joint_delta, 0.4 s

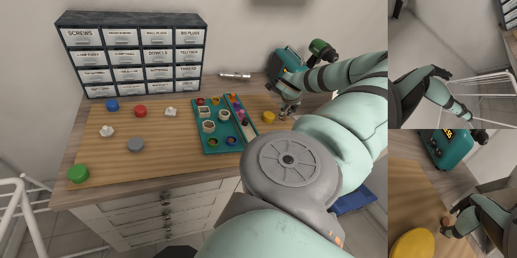R joints 84 130 -127 92 -129 62 -89, 114 -763 32, -1 0 -100, -40 -92 0, 22, tips 13 15 104, 13 63 105, 5 37 62. L joints 115 75 -69 105 125 -108 91, 480 202 369, 0 0 -100, -100 0 0, 81, tips 13 10 103, 18 -89 104, 3 -90 105. Torso joints 272. Base. Head -52 42. Camera 93 -67 491, 39 -58 -71, -78 -62 7

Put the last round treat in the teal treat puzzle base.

R470481497501512469537491t500505500i500492500m500500500 L501500500499501499500500 B500500500 E501500
